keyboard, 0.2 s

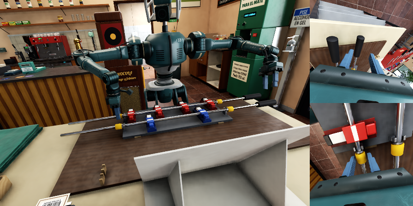R -227 378 674, 0 100 -1, 17 -1 -99, 36. L 628 303 764, -18 82 -55, 15 -53 -84, 48. Base. Camera 438, -3 43 90, 100 7 0

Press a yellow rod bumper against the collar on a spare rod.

R> x36
